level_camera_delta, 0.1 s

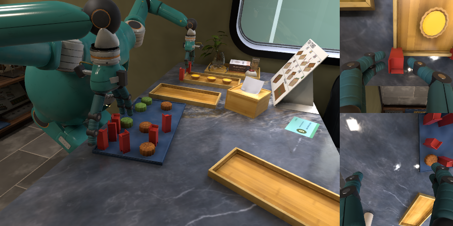R -128 285 492, 0 100 0, 33 0 94, 126, tips 0 -75 146, 12 74 147, -12 74 147. L 133 405 1457, 2 100 2, -38 2 -93, 42, tips 0 30 146, 12 -29 147, -12 -29 147. Base. Camera 472, 2 46 89, 100 -4 0

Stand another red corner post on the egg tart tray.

L500488500500500501501i500499500m500500500 B500500500
